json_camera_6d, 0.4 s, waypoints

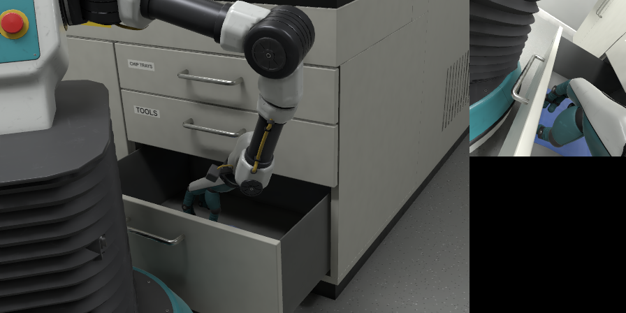R -75 149 1374, -11 94 33, -78 -29 55, 29, tips 15 25 125, 24 69 126, 6 69 125, -10 41 66, -21 39 59. Camera 1030, -6 -91 -41
{"arm": {"position": [-0.075, 0.149, 1.374], "rotation": [-0.614, 0.196, -0.765, -0.781, -0.292, 0.552], "gripper": 0.029, "thumb": [0.015, 0.025, 0.125], "index": [0.024, 0.069, 0.126], "middle": [0.006, 0.069, 0.125], "ring": [-0.010, 0.041, 0.066], "little": [-0.021, 0.039, 0.059]}}

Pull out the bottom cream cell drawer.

{"arm": {"position": [-0.050, 0.135, 1.418], "rotation": [-0.649, 0.175, -0.741, -0.744, -0.354, 0.567], "gripper": 0.028, "thumb": [0.015, 0.025, 0.125], "index": [0.024, 0.069, 0.126], "middle": [0.007, 0.070, 0.125], "ring": [-0.010, 0.041, 0.065], "little": [-0.022, 0.040, 0.059]}}
